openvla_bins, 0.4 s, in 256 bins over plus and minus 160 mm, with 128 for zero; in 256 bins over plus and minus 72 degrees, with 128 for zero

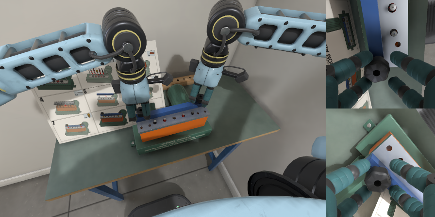R 120 -35 447, -1 62 79, -43 71 -56, 21, tips 19 -19 131, 19 18 131, -19 18 131, -19 -19 131. L -67 10 411, 0 61 79, 17 78 -60, 19, tips 18 18 131, 19 -17 131, -19 -19 131, -19 18 131. Base. Head -17 52. Camera 1296, 0 -62 -79

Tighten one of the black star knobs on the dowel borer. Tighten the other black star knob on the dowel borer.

128 128 128 128 72 56 52 128 129 128 128 128 128 128 127 128 128 129 127 128 128 128 128 72 56 55 128 128 128 128 129 128 128 128 128 128 128 128 128 128 128 128 128
